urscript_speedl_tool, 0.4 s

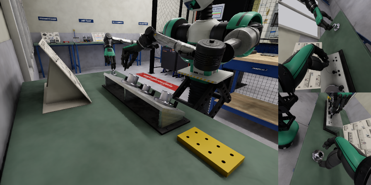R -192 243 1076, 1 100 0, 27 0 -96, 51, tips 15 14 124, 23 80 125, 7 80 125, -10 40 66, -21 39 60. L -69 183 838, -34 91 -24, 74 11 -66, 6, tips 15 -37 125, 23 -57 125, 6 -58 125, -10 -42 58, -21 -41 52. Base. Camera 307, 1 38 92, 100 -1 0

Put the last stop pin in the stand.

speedl(in_tool([0.000, 0.000, 0.000, 0.00, 0.00, 0.00]), a=5) # right
rq_move(120) # right
set_thumb([0.000, 0.000, 0.000]) # right
set_index([0.000, 0.000, 0.000]) # right
set_middle([0.000, 0.000, 0.000]) # right
set_ring([0.000, 0.000, 0.000]) # right
set_little([0.000, 0.000, 0.000]) # right
speedl(in_tool([0.009, -0.037, 0.074, 0.00, -0.02, 0.01]), a=5) # left
rq_move(255) # left
set_thumb([0.000, 0.000, 0.000]) # left
set_index([0.000, 0.000, 0.000]) # left
set_middle([0.000, 0.000, 0.000]) # left
set_ring([0.000, 0.000, 0.000]) # left
set_little([0.000, 0.000, 0.000]) # left
set_base([0.000, 0.000, 0.000])
